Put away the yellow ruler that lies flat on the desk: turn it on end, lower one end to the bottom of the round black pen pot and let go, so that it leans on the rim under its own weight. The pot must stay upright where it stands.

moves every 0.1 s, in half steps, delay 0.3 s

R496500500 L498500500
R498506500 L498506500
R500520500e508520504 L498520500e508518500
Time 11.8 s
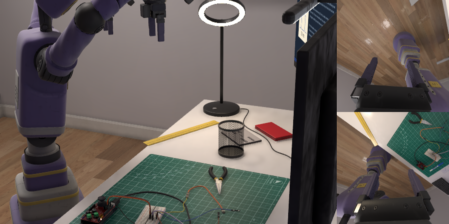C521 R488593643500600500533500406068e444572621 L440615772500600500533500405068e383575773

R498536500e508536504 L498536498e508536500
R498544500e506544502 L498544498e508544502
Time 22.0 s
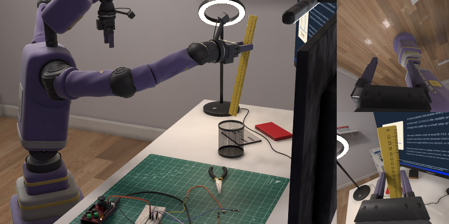C521 R556604661581504558558500419033e464617620 L440628771500600500533500406068e383588774

R494496502
R494496504
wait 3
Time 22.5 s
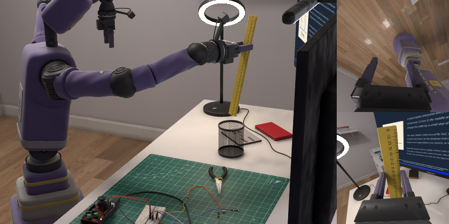C521 R556604661581504558558500419033e464617620 L440628771500600500533500406068e383588774

R494514500
R492534500
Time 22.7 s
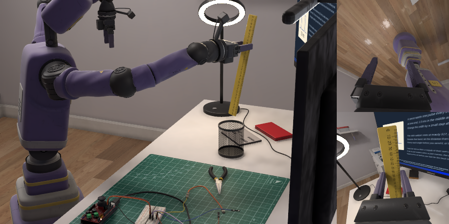C521 R555604661581504558558500419033e464617620 L440628771500600500533500406068e383588774

R492550500498498502500
R496564502496498506500
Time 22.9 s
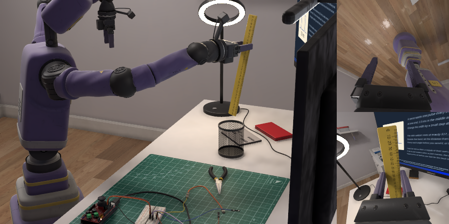C521 R555604661581504558558500419033e464617620 L440628771500600500533500406068e383588774

R504568506491500510500e507514510
R511566513487500515500
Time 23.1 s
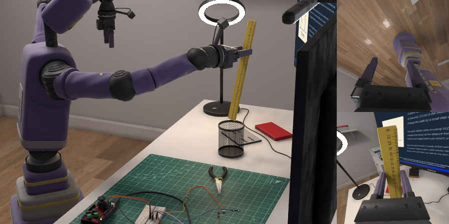C521 R555608661581504558558500419033e463619618 L440628771500600500533500406068e383588774

R513560515487500519500
R511558513487500517500
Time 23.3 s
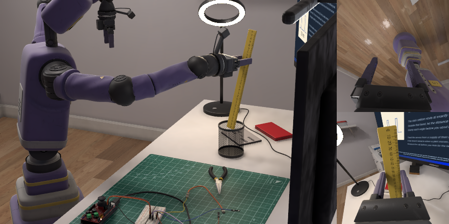C521 R555617662581507559559500419033e463622618 L440628771500600500533500406068e383588774

R508552508489500513500
R504544506491500512500
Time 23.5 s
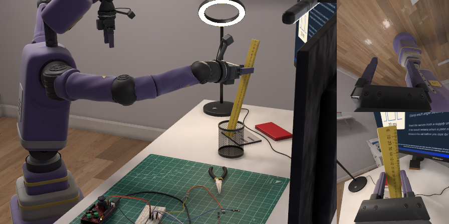C521 R557623663580513558559500419033e464623620 L440628771500600500533500406068e383588774

R500532506494502508500
R498526504496502506500
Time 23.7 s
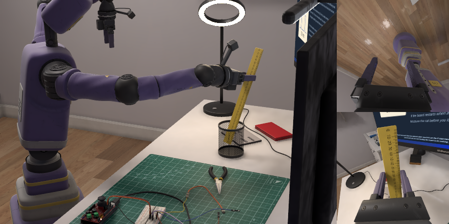C521 R559631664578523558559500419033e466624623 L440628771500600500533500406068e383588774

R496518502
R494512500
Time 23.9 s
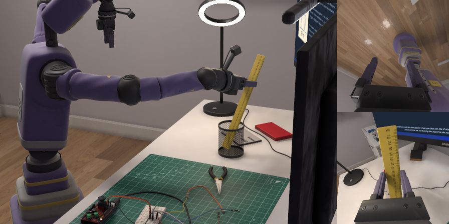C521 R560636665578528557559500419033e467625625 L440628771500600500533500406068e383588774

R494506498
hold
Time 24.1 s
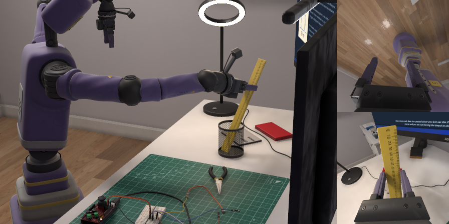C521 R560639665577530556559500419033e468625626 L440628771500600500533500406068e383588774

hold
R496498502500500500522
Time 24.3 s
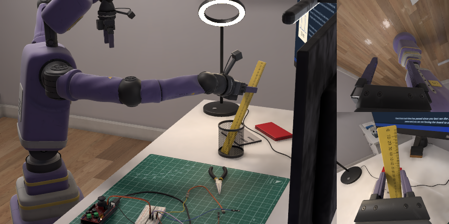C521 R560640665577530556559500419033e468626626 L440628771500600500533500406068e383588774

hold
hold
hold
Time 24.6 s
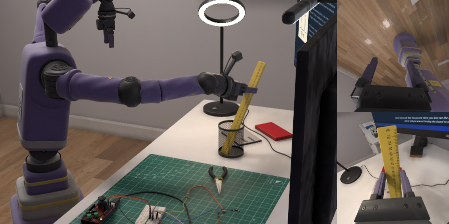C521 R560640665577530556559500419033e468626626 L440628771500600500533500406068e383588774

R492496498500500500513
R482492491
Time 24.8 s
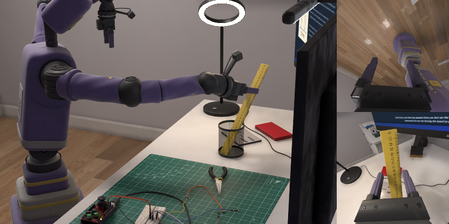C521 R560640665577530556559500419051e468626626 L440628771500600500533500406068e383588774

R471484482
R456468471
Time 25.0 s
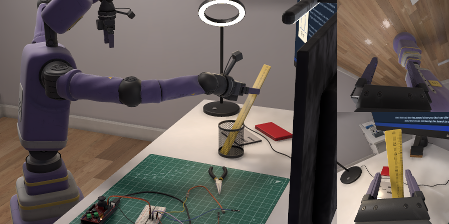C521 R560640665577530556559500419055e468626626 L440628771500600500533500406068e383588774

R442454463e461468440
R438444460
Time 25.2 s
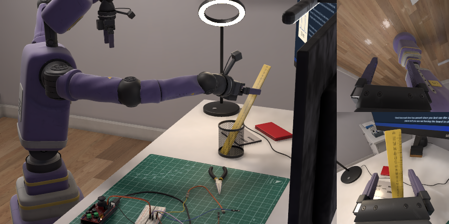C521 R559640664577530556558500419068e467626624 L440628771500600500533500406068e383588774

R446440463
R459452476
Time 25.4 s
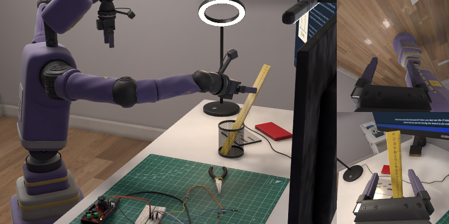C521 R555637661577530556558500419068e464624618 L440628771500600500533500406068e383588774

R475468487
R486482495
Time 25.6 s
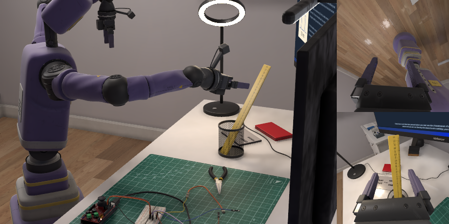C521 R548631657577530556558500419068e458620611 L439628771500600500533500406068e383588774

hold
hold
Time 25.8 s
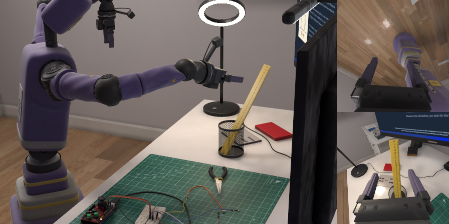C521 R544626653577530556558500419068e454619608 L439628771500600500533500406068e383588774

hold
R496498500
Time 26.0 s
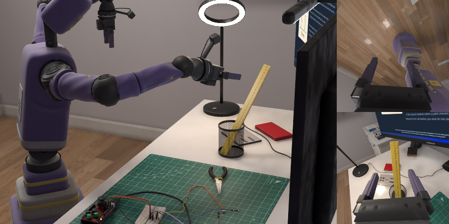C521 R543624653577530556558500419068e453618607 L440628771500600500533500406068e384588774

hold
hold
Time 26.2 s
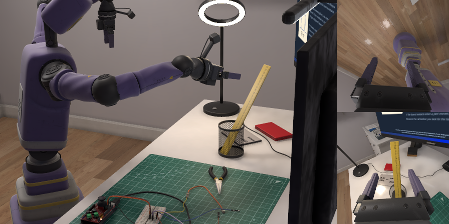C521 R543624653577530556558500419068e453618607 L440628771500600500533500406068e383588774

hold
hold
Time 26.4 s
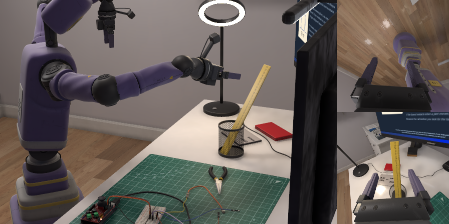C521 R543624653577530556559500419068e453618607 L440628771500600500533500406068e383588774

hold
hold
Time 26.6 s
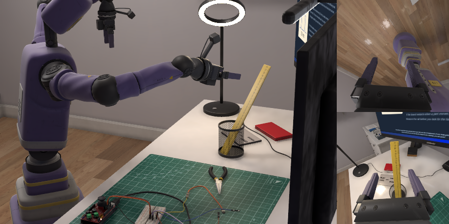C521 R543624652577530556559500419068e453618607 L440628771500600500533500406068e383588774

hold
hold
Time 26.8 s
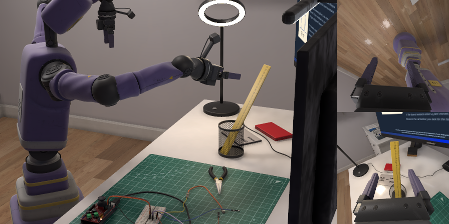C521 R543624652577530556559500419068e453618607 L440628771500600500533500406068e383588774

done
